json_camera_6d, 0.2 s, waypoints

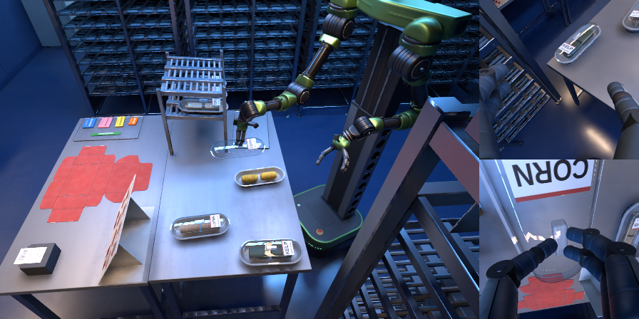R -10 -94 1552, -20 79 57, 13 60 -79, 8, tips 0 -11 144, 12 16 147, -12 12 145. L 425 28 1365, -46 87 -17, -67 -21 71, 116, tips 0 68 146, 12 -66 147, -12 -66 147. Base. Camera 1289, 0 -72 -69
{"right": {"position": [-0.010, -0.094, 1.552], "rotation": [0.971, 0.088, 0.225, 0.128, 0.602, -0.788], "gripper": 0.008, "thumb": [0.000, -0.011, 0.144], "index": [0.012, 0.016, 0.147], "middle": [-0.012, 0.012, 0.145]}, "left": {"position": [0.425, 0.028, 1.365], "rotation": [-0.582, -0.447, -0.679, -0.668, -0.213, 0.713], "gripper": 0.116, "thumb": [0.000, 0.068, 0.146], "index": [0.012, -0.066, 0.147], "middle": [-0.012, -0.066, 0.147]}, "base": [0.000, 0.000, 0.000]}

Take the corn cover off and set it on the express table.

{"right": {"position": [-0.063, -0.144, 1.522], "rotation": [0.968, 0.102, 0.228, 0.121, 0.605, -0.787], "gripper": 0.000, "thumb": [0.000, 0.005, 0.137], "index": [0.012, -0.006, 0.137], "middle": [-0.012, -0.001, 0.140]}, "left": {"position": [0.425, 0.027, 1.365], "rotation": [-0.582, -0.447, -0.679, -0.668, -0.213, 0.713], "gripper": 0.116, "thumb": [0.000, 0.067, 0.146], "index": [0.012, -0.066, 0.146], "middle": [-0.012, -0.066, 0.147]}, "base": [0.000, 0.000, 0.000]}
